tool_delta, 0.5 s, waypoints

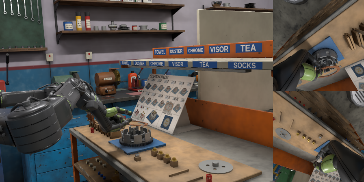R -38 218 944, 86 3 51, -11 99 12, 0, tips 15 35 125, 16 58 125, 7 43 74, -10 40 66, -22 39 60. L -67 283 1115, 85 21 48, 12 -97 21, 0, tips 16 -40 124, 17 -53 126, 7 -45 63, -10 -43 56, -22 -42 51. Base. Camera 398, -1 14 99, 100 5 0

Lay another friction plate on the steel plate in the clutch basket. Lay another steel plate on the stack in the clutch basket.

R501500500500500500500t500501500i500500500m500500500l500500499 L502478506499500500501t502489496i501512496r501501500l500500500 B500500500
